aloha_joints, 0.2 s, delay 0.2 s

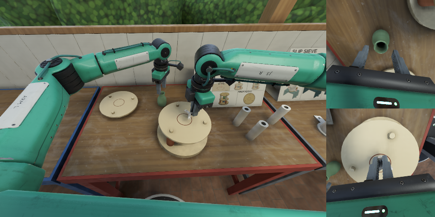R joints 102 35 -90 119 -79 91 -25, 466 -101 983, 0 -1 -100, -95 -32 0, 9. L joints 92 18 -89 77 92 -92 -52, 668 43 936, 0 -1 -100, -93 36 0, 54. Torso joints 555. Base. Camera 136 5 1346, 68 4 -73, 6 -100 0
[1.611, 0.306, -1.547, 1.338, 1.599, -1.608, -0.907, 0.49, 1.776, 0.619, -1.578, 2.076, -1.373, 1.593, -0.434, 0.08, 0.555, 0.000, 0.000, 0.000]

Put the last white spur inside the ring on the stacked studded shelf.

[1.611, 0.307, -1.547, 1.340, 1.600, -1.608, -0.907, 0.49, 1.743, 0.577, -1.604, 2.066, -1.416, 1.557, -0.415, 0.00, 0.555, 0.000, 0.000, 0.000]
